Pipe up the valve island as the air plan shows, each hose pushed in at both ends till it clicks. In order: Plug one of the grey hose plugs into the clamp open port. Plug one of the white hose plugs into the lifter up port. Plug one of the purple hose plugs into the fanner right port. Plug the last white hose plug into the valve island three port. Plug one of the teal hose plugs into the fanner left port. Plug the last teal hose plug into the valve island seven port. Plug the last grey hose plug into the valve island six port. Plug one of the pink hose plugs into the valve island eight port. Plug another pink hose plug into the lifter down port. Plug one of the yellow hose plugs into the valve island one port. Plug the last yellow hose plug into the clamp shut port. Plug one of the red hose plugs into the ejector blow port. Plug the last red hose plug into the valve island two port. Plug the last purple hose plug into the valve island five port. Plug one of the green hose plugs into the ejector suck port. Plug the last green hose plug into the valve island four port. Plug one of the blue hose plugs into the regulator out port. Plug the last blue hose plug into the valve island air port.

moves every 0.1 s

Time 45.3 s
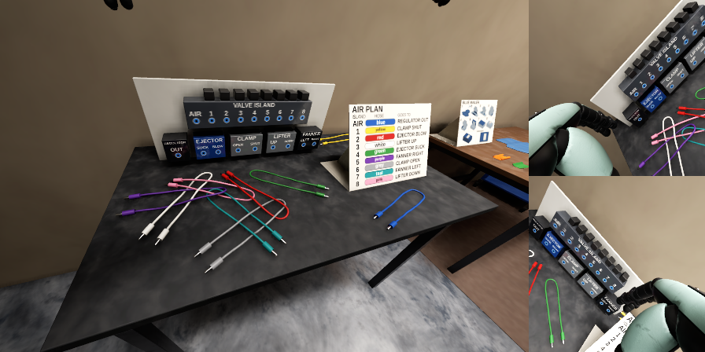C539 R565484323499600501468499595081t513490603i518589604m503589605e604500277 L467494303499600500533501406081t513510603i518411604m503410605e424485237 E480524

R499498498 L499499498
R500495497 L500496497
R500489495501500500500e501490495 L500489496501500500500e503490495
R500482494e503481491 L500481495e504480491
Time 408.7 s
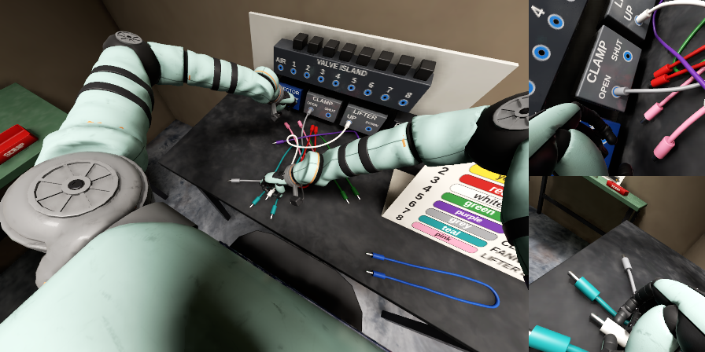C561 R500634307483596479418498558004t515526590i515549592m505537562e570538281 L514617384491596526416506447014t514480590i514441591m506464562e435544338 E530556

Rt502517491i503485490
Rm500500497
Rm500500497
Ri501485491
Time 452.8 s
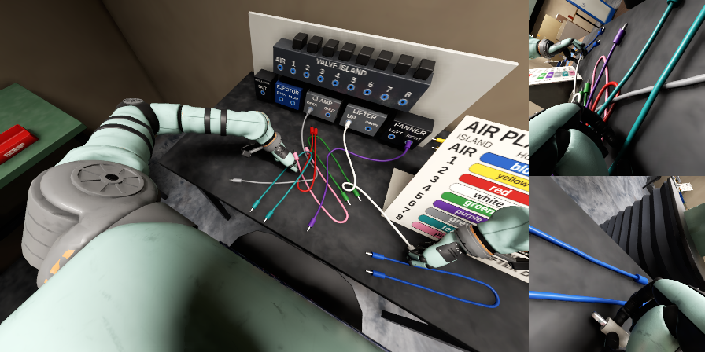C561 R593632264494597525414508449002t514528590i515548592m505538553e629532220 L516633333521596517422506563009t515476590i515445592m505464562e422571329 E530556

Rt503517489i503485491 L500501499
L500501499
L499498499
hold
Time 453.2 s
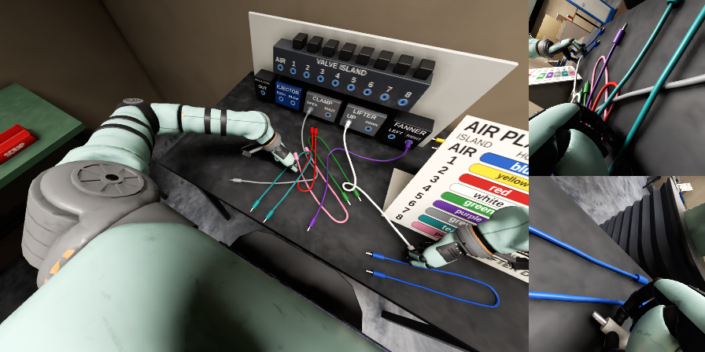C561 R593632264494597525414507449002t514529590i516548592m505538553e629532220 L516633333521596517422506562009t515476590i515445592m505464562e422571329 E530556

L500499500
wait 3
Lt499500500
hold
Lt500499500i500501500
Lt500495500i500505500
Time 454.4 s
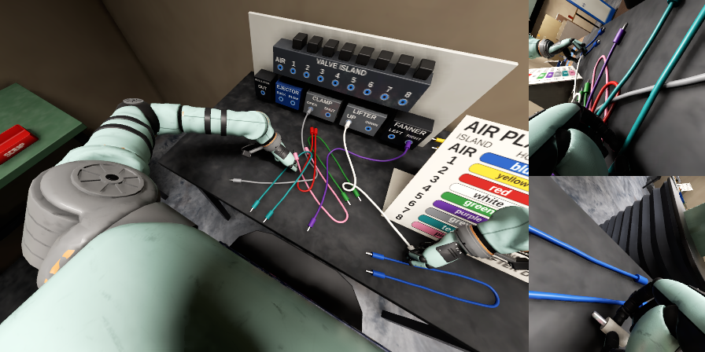C561 R593632264494597525414508449002t514529590i516548592m505538553e629532220 L516633333521596517422506562001t514471590i515451592m505464562e422571329 E530556

Lt500498500i500505500
L499499499t500497500i500505500
Lt500496500i500505499
Lt501495500i501505499
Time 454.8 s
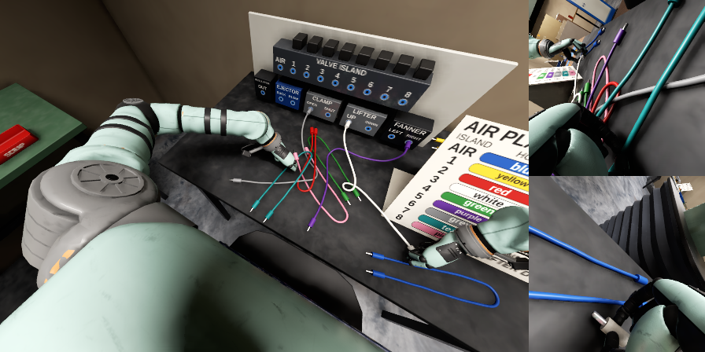C561 R593632264494597525414508449002t514529590i516548592m505538553e629532220 L516633333521596517422506562000t514470591i516455592m505464562e422571329 E530556

Lt500499499i500502499
Lt501493496i501507496m500500499
Lt502487492i503513491m500500497
Lt503484490i504516489
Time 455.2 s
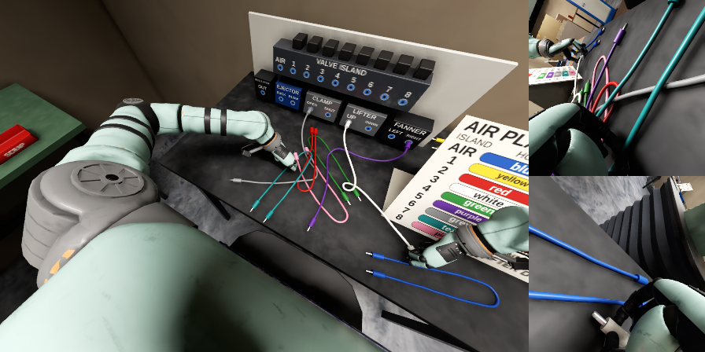C561 R593632264494597525414507449002t514529590i516548592m505538553e629532220 L516633333521596517422506562000t514469591i516455592m505464561e422571329 E530556

Lm500500497
Lm500500497
L499499499
L499498499m500500497
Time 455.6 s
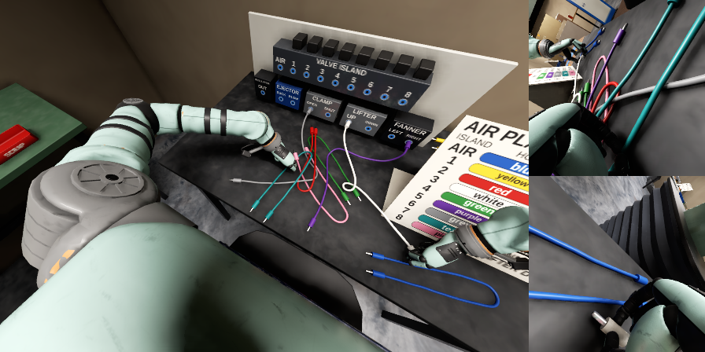C561 R593632264494597525414507449002t514529590i516548592m505538553e629532220 L516633333521596517422506562000t514469591i516456592m505464557e422571329 E530556

L499496499
L500495499i503515489m500500497
L498494501501499499500t502489494i503511493
L494494503501496499500t501492496i501508495m500500498
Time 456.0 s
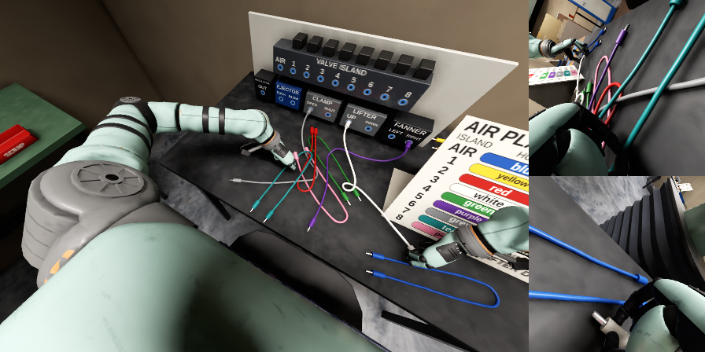C561 R593632264494597525414507449002t514529590i516548592m505538553e629532219 L515631333521596518421506561000t514470591i516456592m505464554e421570329 E530556

L490495505500494500500m500499499
L487494507500492500500i500508495m500499499
L486493508500490500500i496507495m500499499
L485493508500490500500i495506496
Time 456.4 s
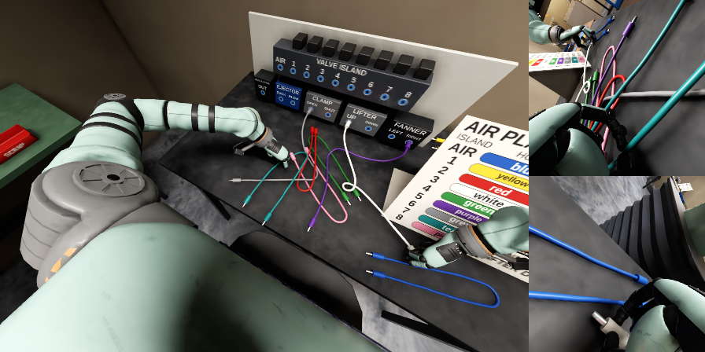C561 R593632264494597525414507449002t514529590i516548592m505538553e629532220 L509629337519596520414506550000t516471591i521456593m505462553e416567328 E530556

L484494506500490500500
L484494506500490500500i498507495
L486494505500491500500i502508495
L487495503500491500500
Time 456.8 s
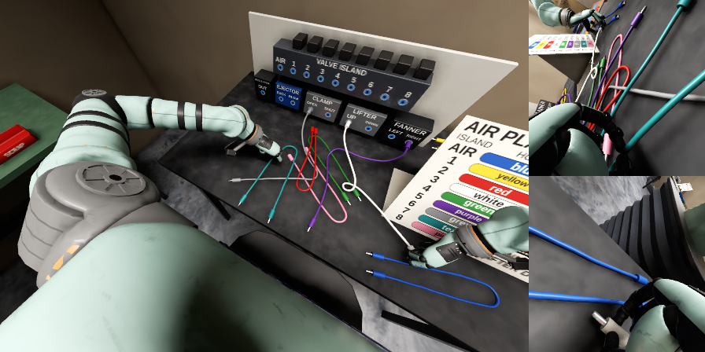C561 R593632264494597525414507449002t514529590i516548592m505538553e629532220 L503627339516596523407506537000t516470591i520456593m505462552e410562325 E530556

L490496502500493500500
L493496502500495500500
L495497501
hold
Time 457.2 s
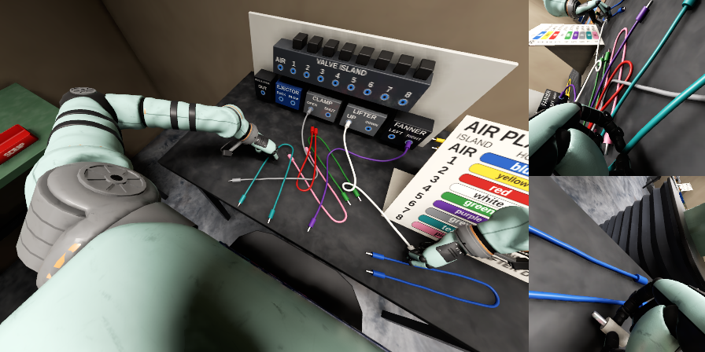C561 R593632264494597525414508449002t514529590i516548592m505538553e629532220 L500626341514596524405506531000t516470591i520456593m505462552e407560323 E530556

hold
hold
hold
hold
L495498500500496500500
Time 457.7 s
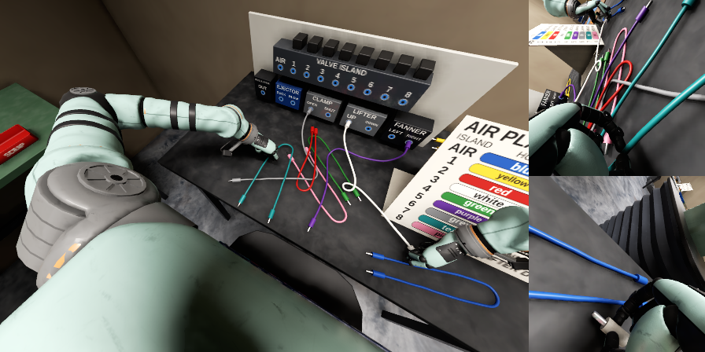C561 R593632264494597525414507449002t514529590i516548592m505538553e629532220 L500626341514596524405506530000t516470591i520456593m505462552e407560323 E530556

L489497502500493500500
L483497503500490500500
L479498503500488500500
L478498503500487500500
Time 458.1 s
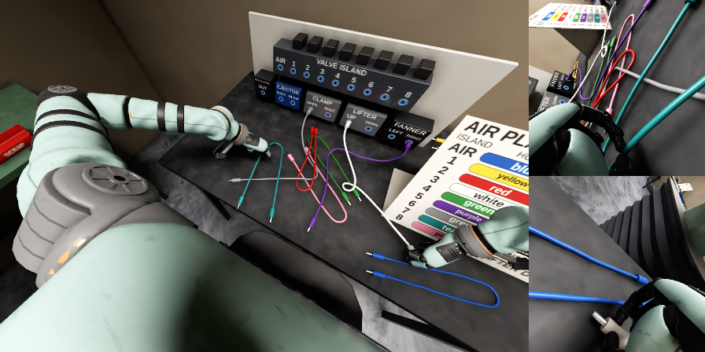C561 R593631264494597525414508449002t514529590i516548592m505538553e629532220 L492626342510596526401506514000t516470591i520456593m505462552e402556320 E530556

L477498501500486500500
L477499500501487500500
L478501499501489500500
L478503498500490500500
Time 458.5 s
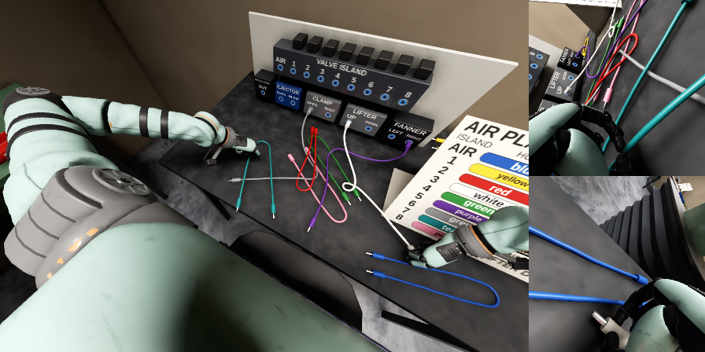C561 R593632264494597525414507449002t514529590i516548592m505538553e629532220 L482627343505596527400506495000t516470591i520456593m505462552e395553314 E530556

L479505497500490500500
L484508497500491500500
L488510498500493500500
L493510498500496500500
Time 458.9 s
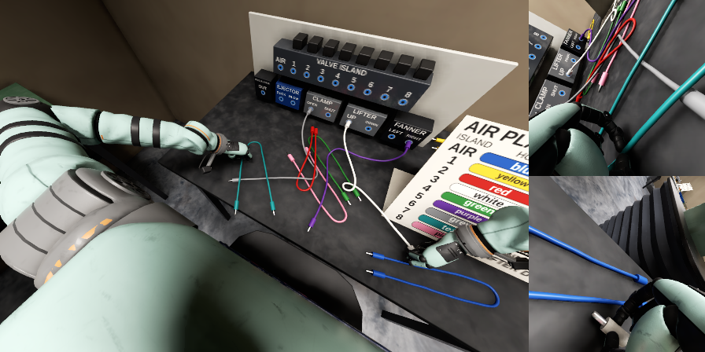C561 R593631264494597525414508449002t514529590i516548592m505538553e629532220 L475631342502596527402507483000t516470591i520456593m505462552e391554309 E530556

L497508498
L500504498
hold
L500499499
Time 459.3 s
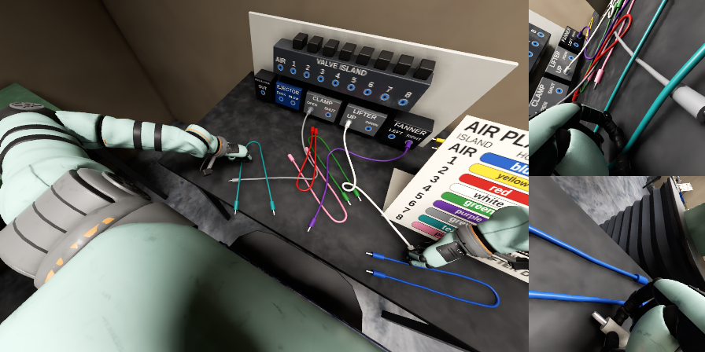C561 R593632264494597525414508449002t514529590i516548592m505538553e629532220 L475633342502596527402507483000t516470591i520456593m505462552e391556308 E530556

hold
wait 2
Lt500493496i498507495m500500501
Lt499498498i496499498m500501504
Rt504517489 Lt499504499i495492499m500502507
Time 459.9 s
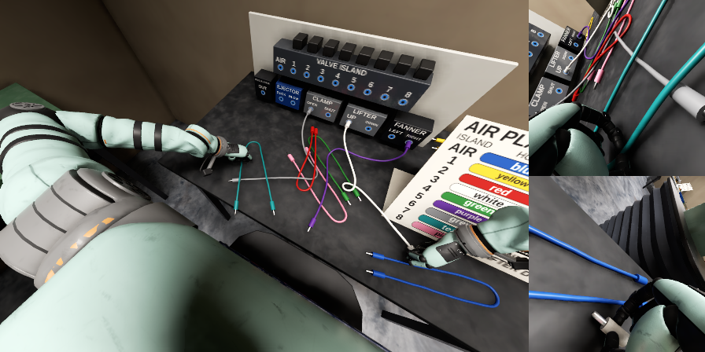C561 R593632264494597525414508449002t514529590i516548592m505538553e629532220 L475633342502596527402507483000t515470590i518454592m505463555e391556308 E530556

Lt499506500i496490499m500500505
Lt500507500i497490500m500500505
Lt500504500i499495500m500500504
Lt500501500i500499500
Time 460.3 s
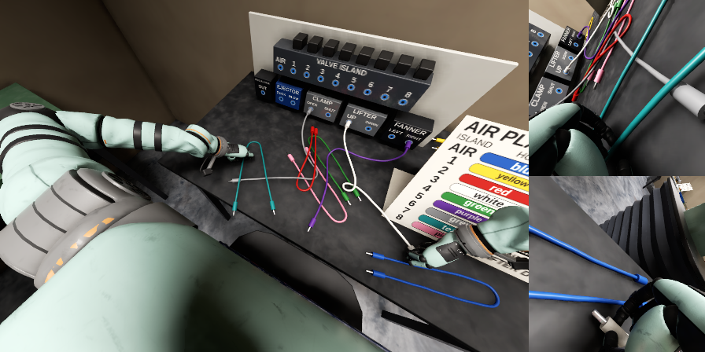C561 R593632264494597525414508449002t515529590i516548592m505538553e629532220 L475633342502596527402507483010t514476590i514444591m505464562e391556308 E530556

hold
hold
hold
hold
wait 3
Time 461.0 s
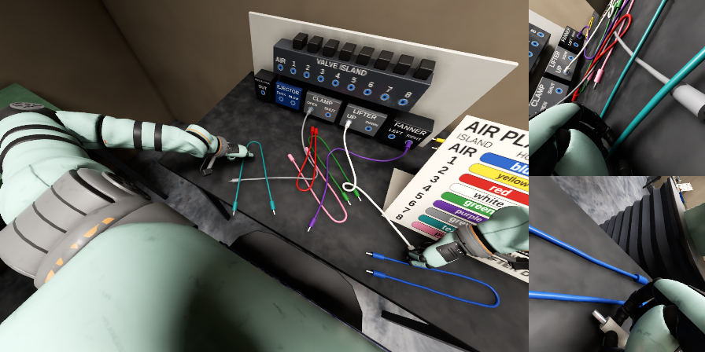C561 R593632264494597525414508449002t515529590i516548592m505538553e629532220 L475633342502596527402507483009t514476590i515445591m505464562e391556308 E530556

L500490499500499500500t500504500i500497500
L502482499500498500500
L510479500501496500500t500503500
L519479500502495501500
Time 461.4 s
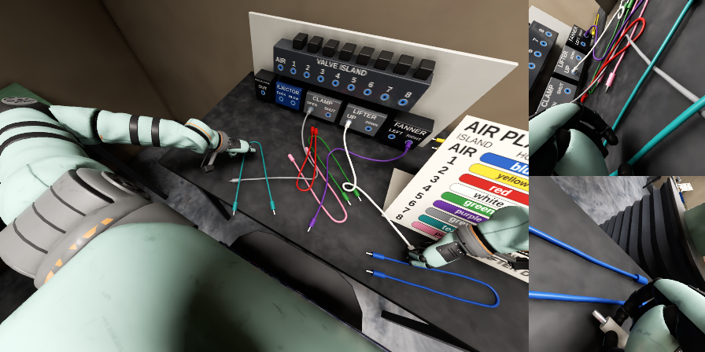C561 R593631264494597525414508449002t515529590i516548592m505538553e629532220 L478626342500596528403506478014t514479590i515442591m505464562e391554309 E530556

L527483501502494501500i499499500
L532489501502494500500
L534493500502495500500
L534495500502496500500
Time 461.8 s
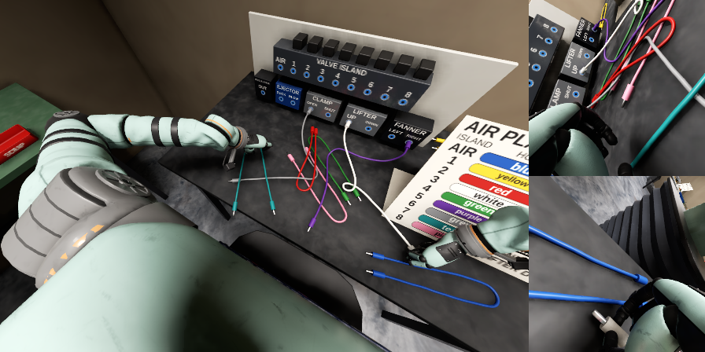C561 R593632264494597525414508449002t515529590i516548592m505538553e629532220 L492622343497595530405506470014t514479590i514442591m505464562e398566314 E530556

L534496500502496500500
L534497500502495501500
L534500499502495501500
L533502499502496500500
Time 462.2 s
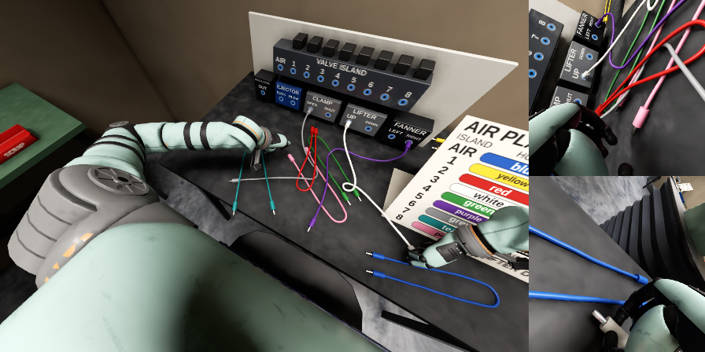C561 R593632264494597525414508449002t516529590i516548592m505538553e629532220 L507622343493594532407506464014t514479590i514441591m505464562e413580320 E530556

L529505499502496500500
L524507499502497500500
L518505499502498500500
L512504499501498500500
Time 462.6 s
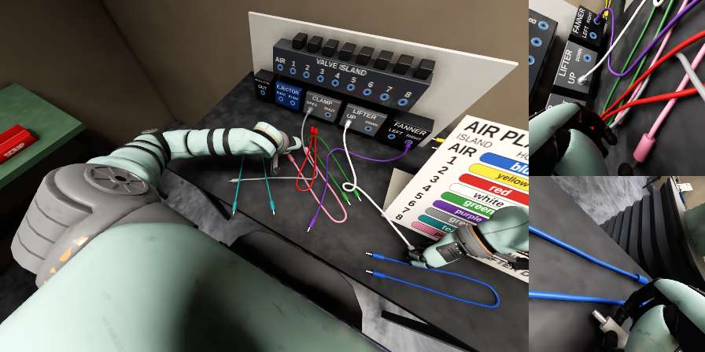C561 R593632264494597525414508449002t516529590i516548592m505538553e629532220 L517625343491594534409506460014t514479590i514441591m505464562e425588322 E530556

L506502499501499500500
hold
hold
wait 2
L499499500
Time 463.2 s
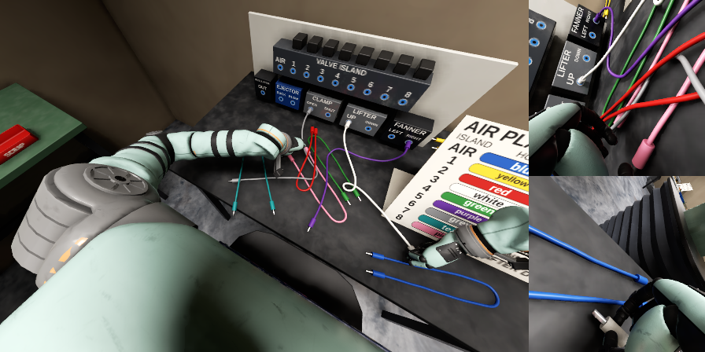C561 R593632264494597525414508449002t516529590i516548592m505538553e629532220 L518626343491593535409506459014t514479590i514441591m505464562e427589322 E530556

L499499501
hold
hold
hold
L500501498i500501500
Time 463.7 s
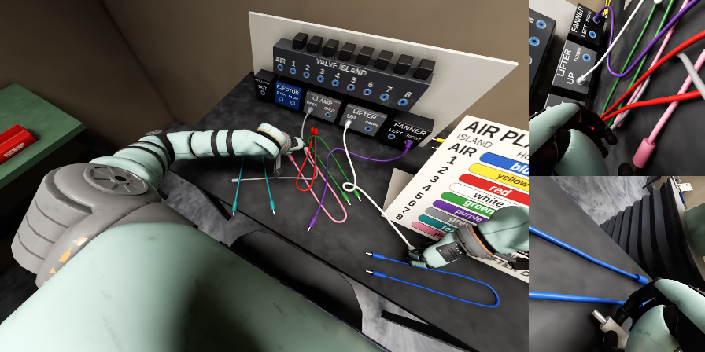C561 R593632264494597525414507449002t516529590i516548592m505538553e629532220 L518626344491593535409506459014t514479590i514442591m505464562e427589322 E530556

L500504498500501500500
L500506498
L500508498500501500500
L500509498500502500500
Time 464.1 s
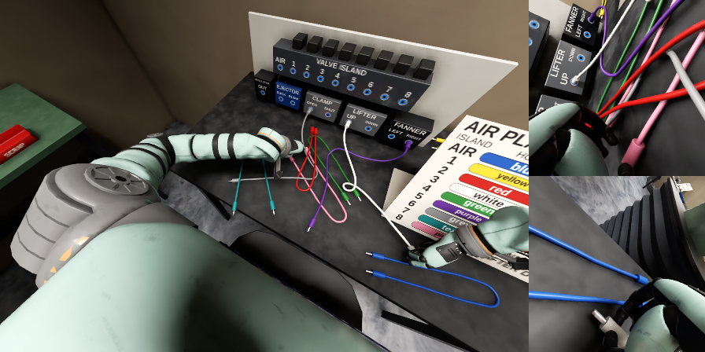C561 R593632264494597525414507449002t516529590i516548592m505538553e629532220 L519629343491593535408506460014t514479590i514442591m505464562e427591321 E530556

L501509498
L500506499500501500500
L500503499
L500501499
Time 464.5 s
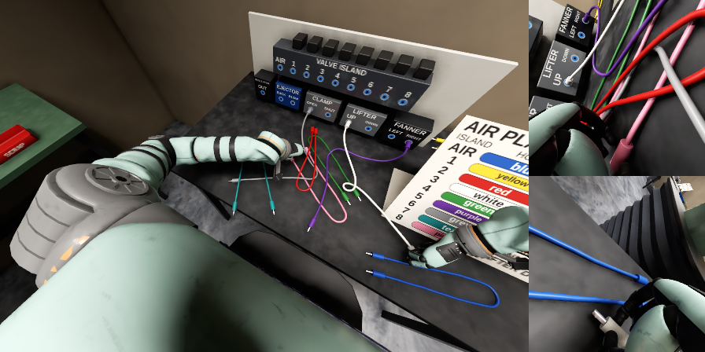C561 R593632264494597525414507449002t516529590i516548592m505538553e629532220 L519633343492593535408506462014t514479590i514442591m505464562e427592320 E530556

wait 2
Lt500497500i500503500
Lt500495500i500505500
hold
Li500505500
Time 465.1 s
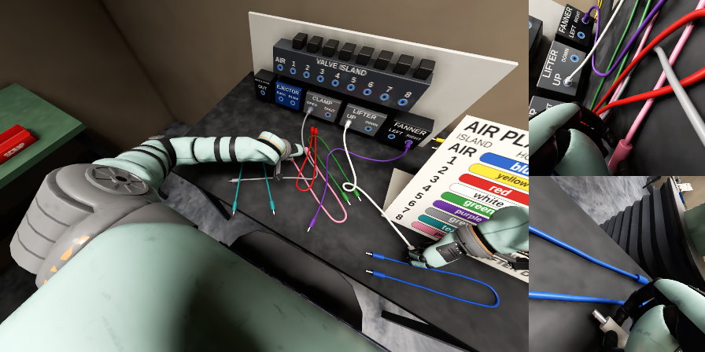C561 R593632264494597525414507449002t516529590i516548592m505538553e629532220 L519633343492593535408506462009t514476590i515446592m505464562e427592320 E530556

Lt500498500i500505500
Lt500498500i500505500
Lt500498500i500505500
Rt502517488 L499499499t500499499i500503499
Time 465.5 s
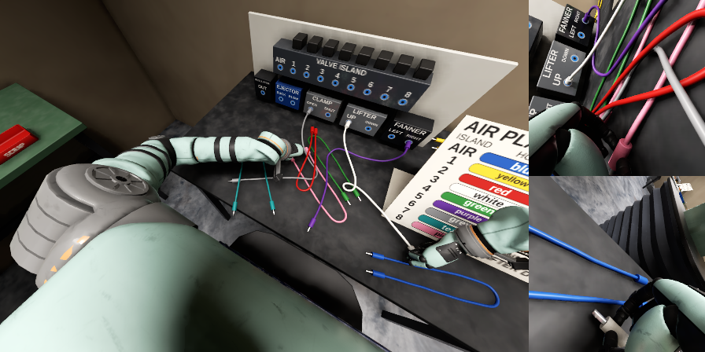C561 R593632264494597525414507449002t516529590i516548592m505538553e629532220 L519633343492593535408506462004t514474591i515451592m505464562e427592320 E530556

Lt501493496i502508495m500500498
Lt502486493i503513491m500500497
Lt502485492i503514490
Lt502483491i503516490m500500497
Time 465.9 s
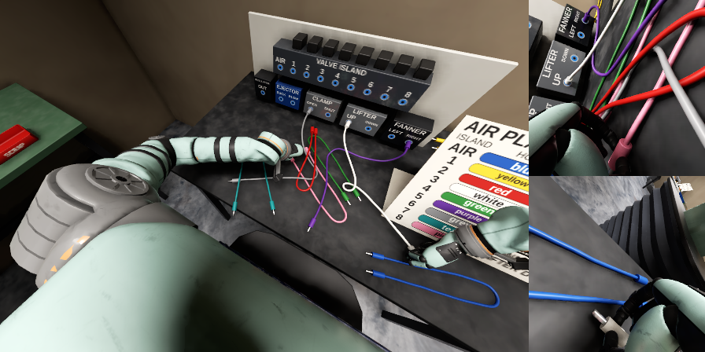C561 R593632264494597525414507449002t515528590i516548592m505538553e629532220 L519633343492593535408506462003t515473590i516452591m506464560e427592320 E530556

hold
Lm500500497
hold
hold
Lm500500497
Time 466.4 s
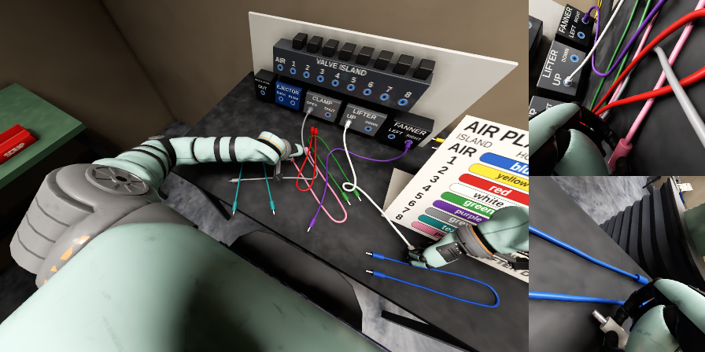C561 R593632264494597525414508449002t515529590i516548592m505538553e629532220 L519633343492593535408506462003t515473590i516452592m506464556e427592320 E530556

hold
hold
hold
L497497504m500499499
L495496510500499500500
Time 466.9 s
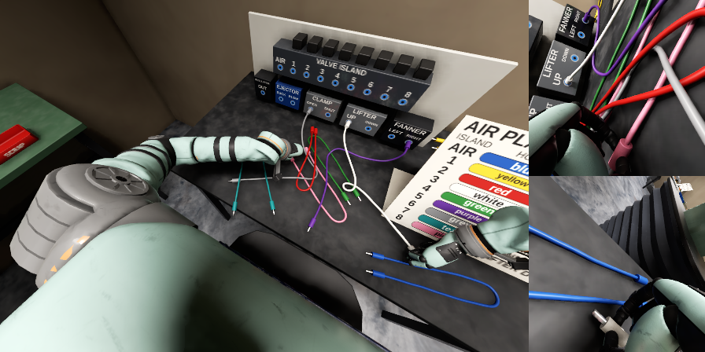C561 R593632264494597525414507449002t515528590i516548592m505538553e629532220 L519633344492593535408506462003t515473590i516452592m506463553e427591320 E530556

L493497515500498500500
L491497519500497500500
L490497520500496499500
L490498520500496499500
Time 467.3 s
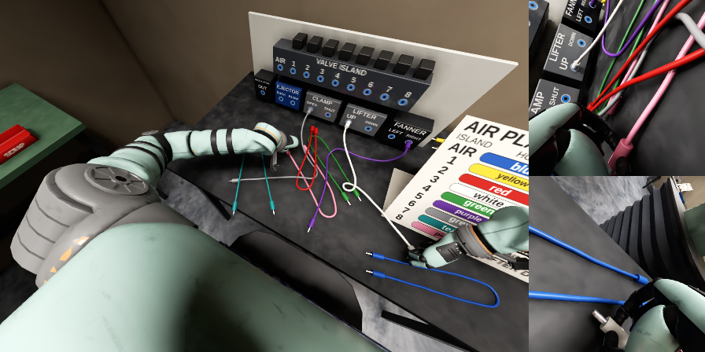C561 R593632264494597525414507449002t515529590i516548592m505538553e629532220 L515632352491594534410506458003t515473590i516452592m506463553e425588321 E530556

L490499521500496500500e497490505
L491498520500497500500
L490498520500497500500
L488499520501496500500
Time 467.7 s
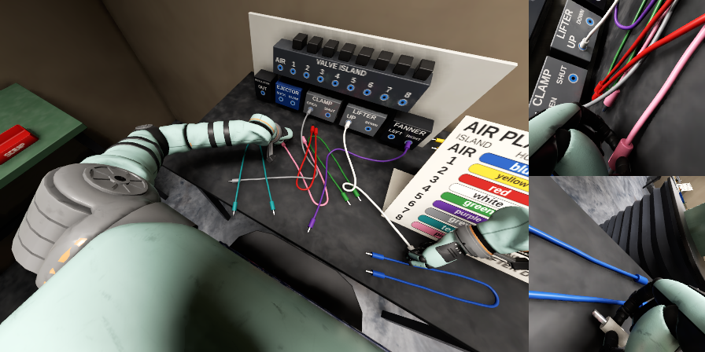C561 R593632264494597525414508449002t515529590i516548592m505538553e629532220 L512632360489594533412506454003t515473590i516452592m506463553e423585323 E530556

L488499518501494500500
L487498518500493500500
L486498518500492500500
L486498517500490500500
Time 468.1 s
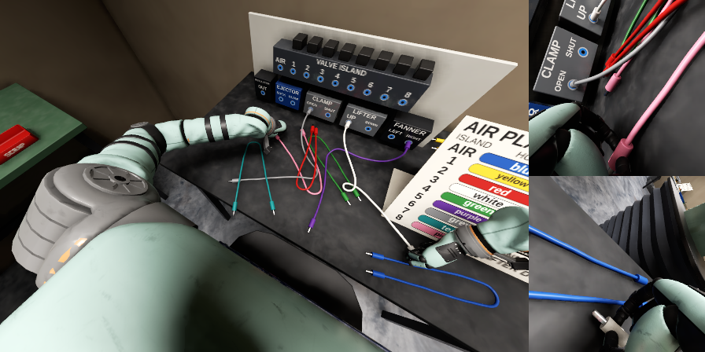C561 R593632264494597525414508449002t515528590i516548592m505538553e629532220 L505632370486594532417506444003t515473590i516452592m506463553e422583323 E530556

L487499514500491500500
L489499512501492500500
L491498510501494500500
L493498506500496500500
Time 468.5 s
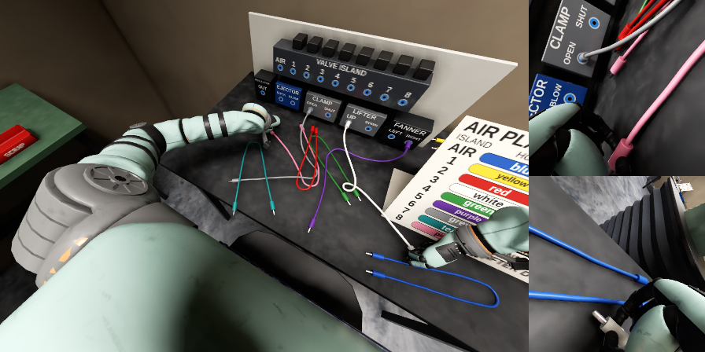C561 R593632264494597525414508449002t515529590i516548592m505538553e629532220 L501632375482594530424507435003t514473590i516452592m506463553e421583323 E530556

L496498503
hold
hold
hold
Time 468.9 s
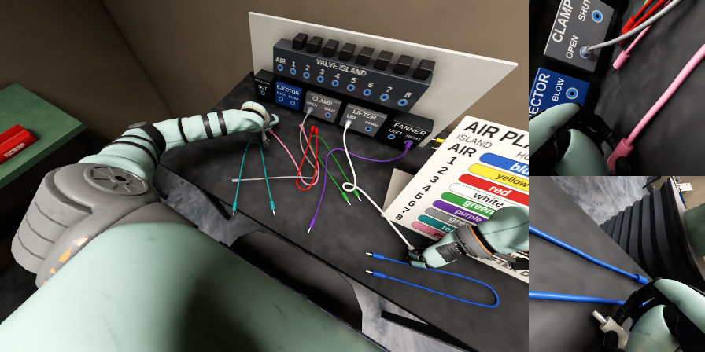C561 R593632264494597525414508449002t515528590i516548592m505538553e629532220 L499632377481594530426506433003t514473590i516452592m506463553e421583323 E530556

hold
hold
L500498498
hold
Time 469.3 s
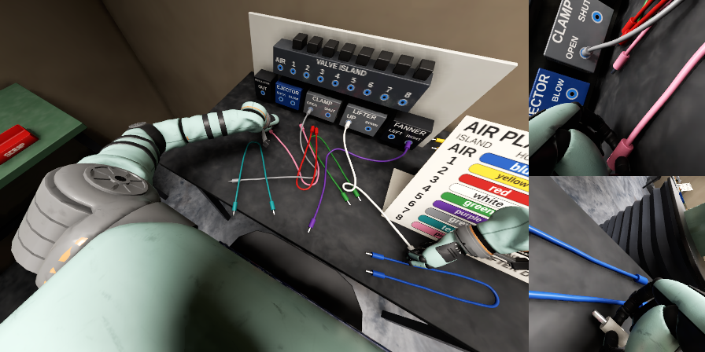C561 R593632264494597525414508449002t515528590i516548592m505538553e629532220 L500632376481594530426506433003t514473590i516452592m506463553e421583323 E530556

hold
hold
Rt501517489
L499499500
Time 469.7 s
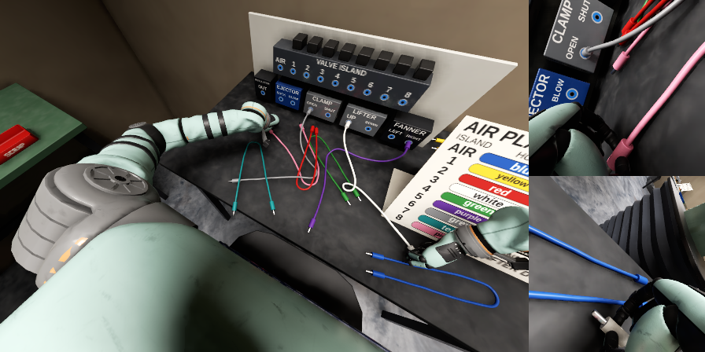C561 R593632264494597525414508449002t515529590i516548592m505538553e629532220 L500632377481594530426506433003t514473590i516452592m506463553e421583323 E530556

L497499503500499500500
L494499506
L490499509500499500500
L488498512
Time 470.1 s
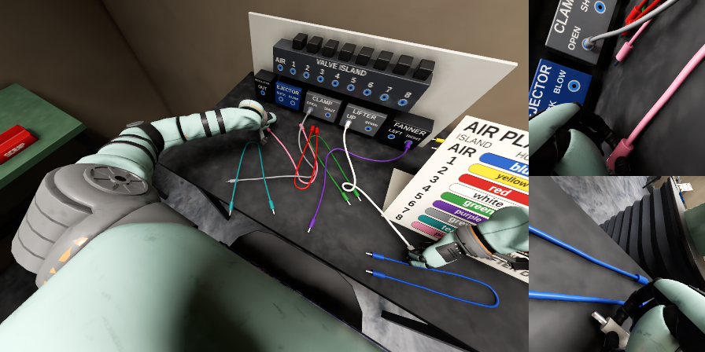C561 R593632264494597525414508449002t514529590i516548592m505538553e629532220 L497632380481594529427506432002t514472590i516452592m506463553e420582323 E530556

L487498514501499500500t503484492
L487498514501498500500
L487499513
L488498513500499500500
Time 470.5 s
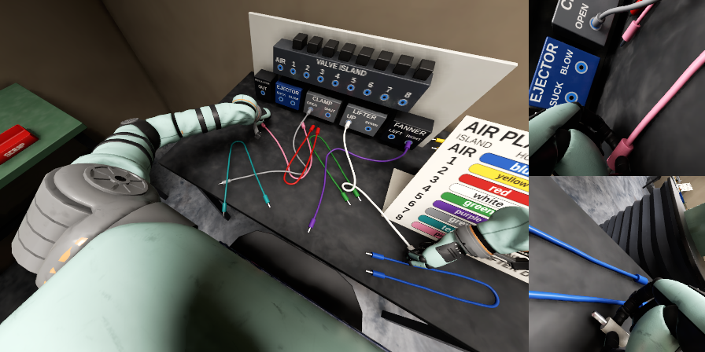C561 R593632264494597525414508449002t514529590i516548592m505538553e629532220 L492632386480594529428506431002t515472590i516452592m506463553e419580323 E530556

L488498513500498500500
L487499513
L487499513500499500500
L487499513500498500500
